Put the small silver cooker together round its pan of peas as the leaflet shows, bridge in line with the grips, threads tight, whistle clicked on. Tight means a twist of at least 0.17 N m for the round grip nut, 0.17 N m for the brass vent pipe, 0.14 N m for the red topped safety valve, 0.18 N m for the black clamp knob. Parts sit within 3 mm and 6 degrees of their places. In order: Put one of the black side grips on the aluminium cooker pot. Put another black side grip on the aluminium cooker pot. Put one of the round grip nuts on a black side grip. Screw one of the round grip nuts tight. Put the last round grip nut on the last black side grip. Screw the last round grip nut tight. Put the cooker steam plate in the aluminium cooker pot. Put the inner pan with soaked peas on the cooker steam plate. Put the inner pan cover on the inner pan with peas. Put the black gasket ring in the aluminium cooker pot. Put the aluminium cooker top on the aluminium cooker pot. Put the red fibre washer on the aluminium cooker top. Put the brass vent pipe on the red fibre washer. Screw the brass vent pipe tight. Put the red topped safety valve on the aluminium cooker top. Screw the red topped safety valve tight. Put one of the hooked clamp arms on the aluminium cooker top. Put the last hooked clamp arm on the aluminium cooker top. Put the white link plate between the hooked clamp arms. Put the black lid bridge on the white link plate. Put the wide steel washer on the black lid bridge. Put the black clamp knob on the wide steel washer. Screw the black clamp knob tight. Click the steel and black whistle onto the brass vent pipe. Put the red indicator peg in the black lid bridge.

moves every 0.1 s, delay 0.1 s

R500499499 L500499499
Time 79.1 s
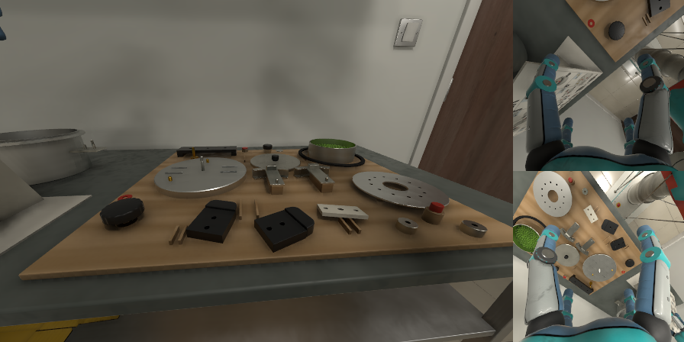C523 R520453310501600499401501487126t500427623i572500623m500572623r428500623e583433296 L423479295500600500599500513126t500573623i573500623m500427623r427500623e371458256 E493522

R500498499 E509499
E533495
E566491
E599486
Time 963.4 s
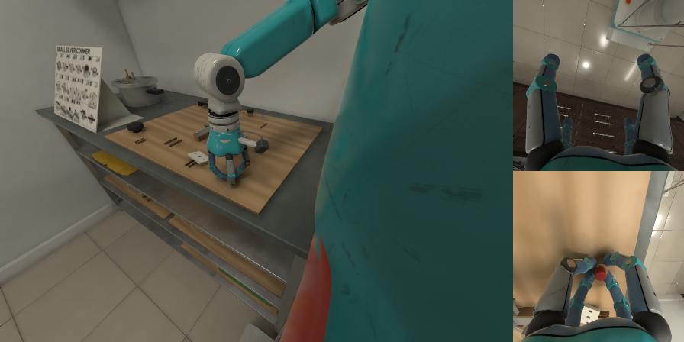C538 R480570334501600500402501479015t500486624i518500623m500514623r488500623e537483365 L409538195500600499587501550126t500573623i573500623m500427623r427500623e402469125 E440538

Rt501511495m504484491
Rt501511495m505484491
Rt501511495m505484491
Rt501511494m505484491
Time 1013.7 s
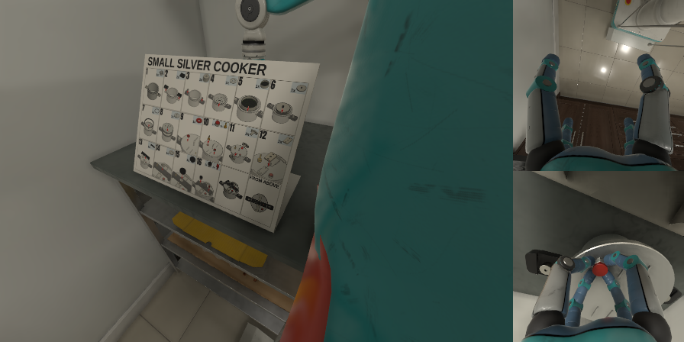C538 R499547382500600498444501583020t500484623i519500623m500517623r486500623e565469362 L415541194500600499586501550126t500573623i573500623m500427623r427500623e408472124 E440538

R501497499500534500500t500512494i486501494m498484492r512501494
R501498499500534500500t500508496i491501496m498488494r508501496
R501498499500533500500i491501496m498488494r508501496
R500498498500534500500i491501496m498488494r508501496
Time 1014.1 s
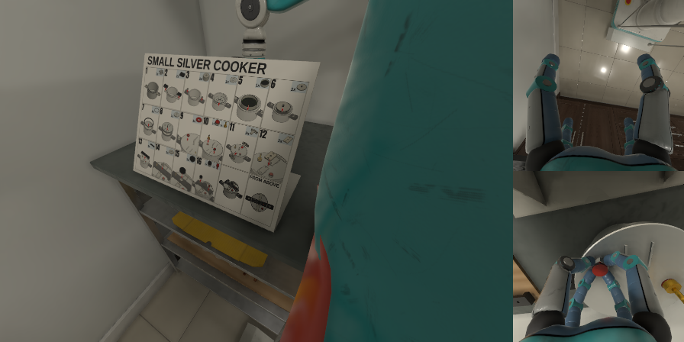C538 R500547382500600499492501600019t500484623i519500623m500517623r486500623e565468362 L415541194500600499586501550126t500573623i573500623m500427623r427500623e408472124 E440538

R500498498500534500500i491501496m498487494r508501496
R500498499500534500500i491501496m498487494r508501496
R500497499500534500500i491501496m498487494r508501496
R500497500500533500500i491501497m498487494r508501496
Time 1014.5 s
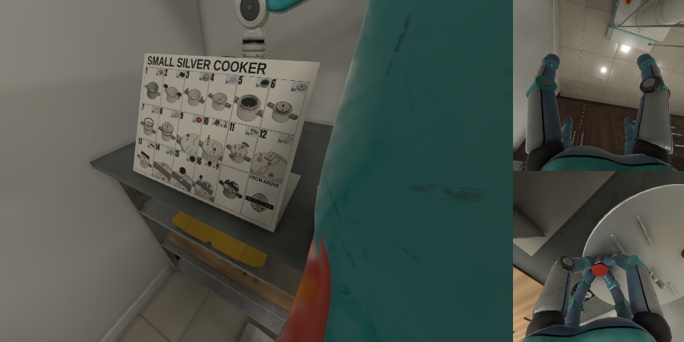C538 R500547382499600499541501591020t500484623i519500623m500517623r486500623e564468362 L415541194500600499586501551126t500573623i573500623m500427623r427500623e408472124 E440538

R500498500500533500500i491501497m498487494r508501496
R501498499501534501500i491501497m498487494r509501496
R501498499501532500500i491502496m498487494r509501496
R501498499500520500500i491502496m498487494r509501496
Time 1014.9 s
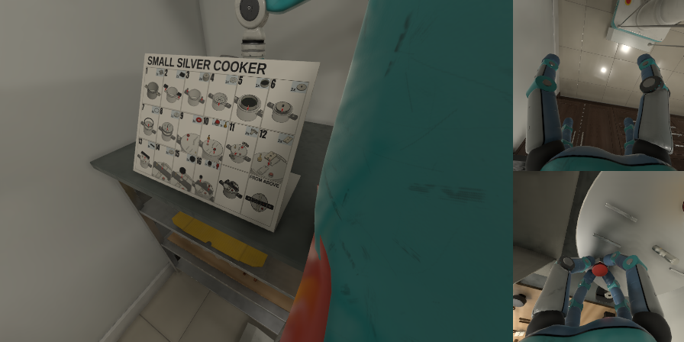C538 R500547381499600500580501560020t500484623i519500623m500517623r486500623e565468362 L415541194500600499586501551126t500573623i573500623m500427623r427500623e408472124 E440538

Ri491502496m498487494r508501496
R501498499i491502496m498487494r508501496
R501498499500500500500i491502496m498487494r508501496
Ri491502496m498487494r508501496
Ri491502496m498487494r508501496
Ri491502496m498487494r508501496
Ri491502496m497487494r508501496
Ri491502496m497487494r508501496
Rt500507497i493501497m498489495r507501497
Rt500503499i497501499m499496498r503500499
Rt500499500i501500500m500501500r499500500
Rt500498500i502500500m500502500r498500500
Rt500497500i503500500m500503500r497500500
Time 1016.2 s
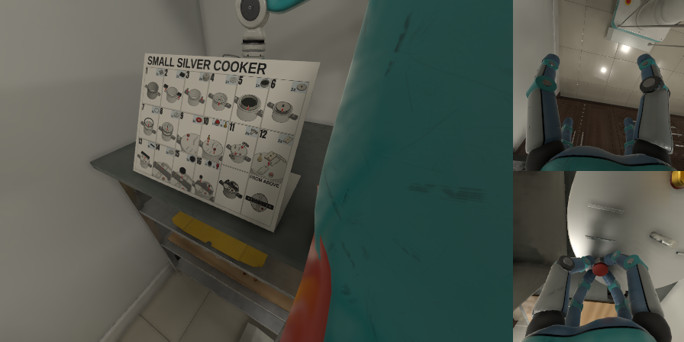C538 R500547381499600500589501545024t500482623i522500623m500519623r484500623e565468362 L415541194500600499586501550126t500573623i573500623m500427623r427500623e408472124 E440538

Rt500496500i504500500m500504500r496500500
Rt500495500i505500500m500505500r492500500
Ri502500500
Ri499500500
hold
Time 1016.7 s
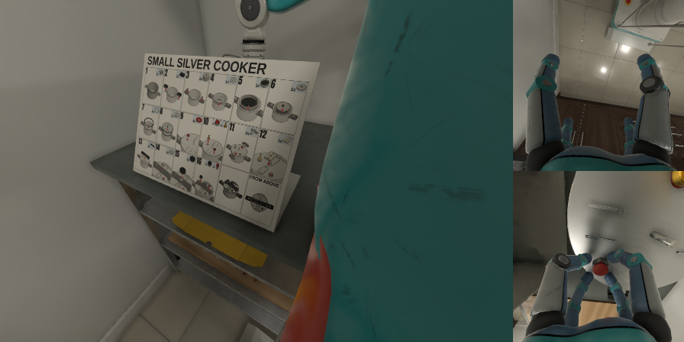C538 R500547381499600500589501545032t500477623i525500623m500523623r479500623e565468362 L415541194500600499586501550126t500573623i573500623m500427623r427500623e408472124 E440538

hold
hold
R499498500
hold
R499499500
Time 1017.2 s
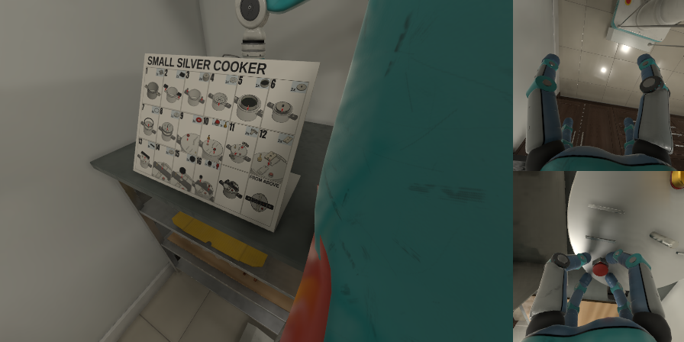C538 R500547381499600500589501545034t500477623i523500623m500524623r476500623e565468362 L415541194500600499586501550126t500573623i573500623m500427623r427500623e408472124 E440538

hold
R500498500
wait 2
R500499500500478500500
R500499500500456500500e499497500
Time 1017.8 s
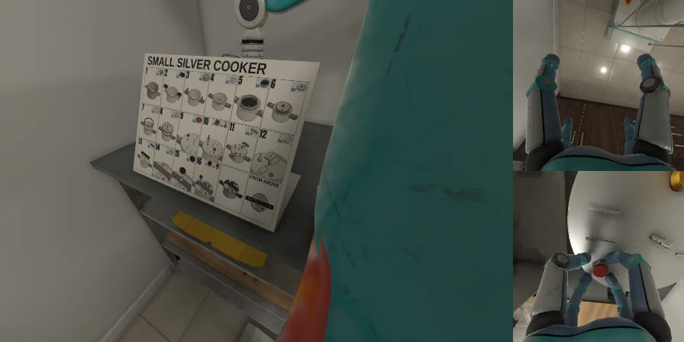C538 R499547381499600500588501548034t500477623i523500623m500524623r476500623e564469362 L415541194500600499586501550126t500573623i573500623m500427623r427500623e408472124 E440538

R501498499500449500500
R501497499500449500500
R501498499500447500500
R500498500500447500500
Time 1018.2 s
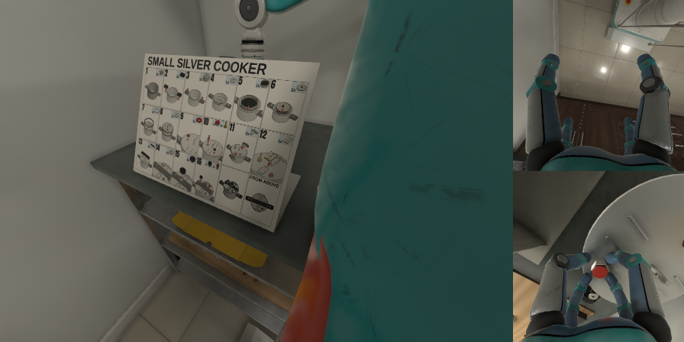C538 R499547381499600500539501592034t500477623i523500623m500524623r476500623e564468362 L415541194500600499586501550126t500573623i573500623m500427623r427500623e408472124 E440538

R500498500500448500500
R500498500500448500500
R501499500500448500500
R501499500500448500500
